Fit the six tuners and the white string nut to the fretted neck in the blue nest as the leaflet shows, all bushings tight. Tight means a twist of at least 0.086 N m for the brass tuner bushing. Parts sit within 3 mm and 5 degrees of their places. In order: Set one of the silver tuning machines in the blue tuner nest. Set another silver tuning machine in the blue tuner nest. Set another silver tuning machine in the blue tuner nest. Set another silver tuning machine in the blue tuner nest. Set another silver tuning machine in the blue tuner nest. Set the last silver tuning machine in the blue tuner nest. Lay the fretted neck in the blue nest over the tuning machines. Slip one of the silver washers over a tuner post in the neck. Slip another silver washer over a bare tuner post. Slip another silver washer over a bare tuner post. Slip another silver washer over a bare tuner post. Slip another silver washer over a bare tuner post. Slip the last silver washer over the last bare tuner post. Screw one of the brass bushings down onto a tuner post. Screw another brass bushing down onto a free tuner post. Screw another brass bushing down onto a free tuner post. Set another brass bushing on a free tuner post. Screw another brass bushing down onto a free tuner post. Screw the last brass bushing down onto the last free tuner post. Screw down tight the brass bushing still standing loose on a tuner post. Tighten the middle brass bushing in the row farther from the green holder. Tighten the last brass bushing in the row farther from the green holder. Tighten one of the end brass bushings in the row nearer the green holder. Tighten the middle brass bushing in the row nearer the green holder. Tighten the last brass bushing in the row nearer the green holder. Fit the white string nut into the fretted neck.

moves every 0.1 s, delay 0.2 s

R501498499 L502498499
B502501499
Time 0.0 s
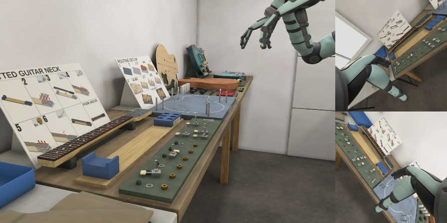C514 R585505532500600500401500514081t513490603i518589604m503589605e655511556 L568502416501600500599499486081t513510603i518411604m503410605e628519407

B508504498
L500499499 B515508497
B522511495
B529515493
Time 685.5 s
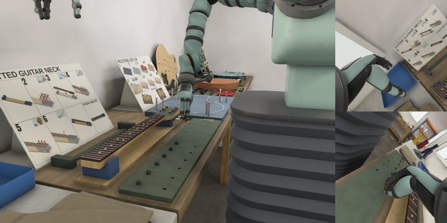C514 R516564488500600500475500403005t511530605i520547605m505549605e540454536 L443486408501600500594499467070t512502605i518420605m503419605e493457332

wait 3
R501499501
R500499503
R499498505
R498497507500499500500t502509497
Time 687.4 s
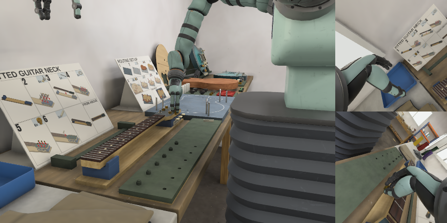C514 R506561506499600499481499402005t512530604i520547605m505549605e542452538 L443486408501600500594499467070t512502605i518420605m503419605e493456332

R493499517e503509505
R492497517501498501500e503508505
R492499516e503510505
R492498516500499501500e503511505
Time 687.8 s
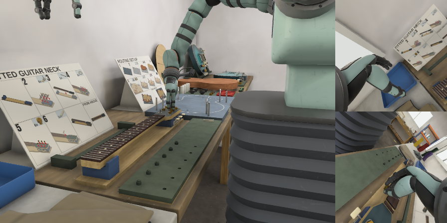C514 R503561514499600499484499401005t512530604i520547605m505549605e544455541 L443486408501600500594499467070t512502605i518420605m503419605e493457332

R493499516500498501500e502513505
R492499516500498501500e502513504 Le499501501
R492498516500498501500e502512503
R493500516e501515503
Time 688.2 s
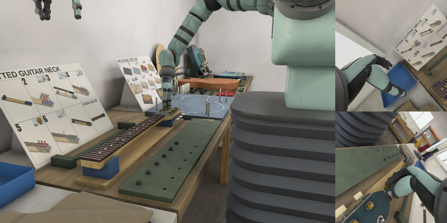C514 R498561521498600499487499401005t512530604i520547605m505549605e546460543 L443486408501600500594499467070t512502605i518420605m503419605e493456332

R493499516501499501500e501514503
R493499516500498501500e500514501
R494500514500498500500e499515500
R495500511501498500500e498513499
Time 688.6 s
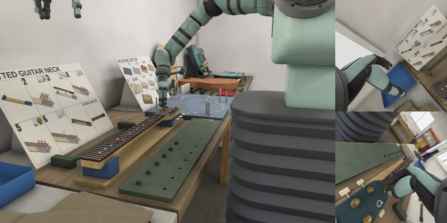C514 R495561529497600499490499401005t512530604i520547605m505549605e546466544 L443486409501600500594499467070t512502605i518420605m503419605e493457332

R497501508501498501500e498511499
R498501505500498501500e498510498
R499501502e498509498
R501501501500499500500e499507499
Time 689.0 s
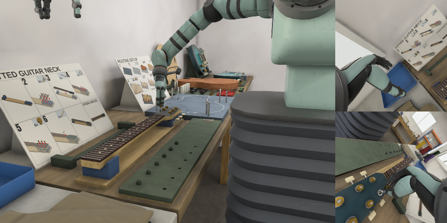C514 R492562533497600500493499400005t512530604i520547605m505549605e546470544 L443486409501600500594499467070t512502605i518420605m503419605e493457332

Re499505499
R501500500501499500500
hold
hold
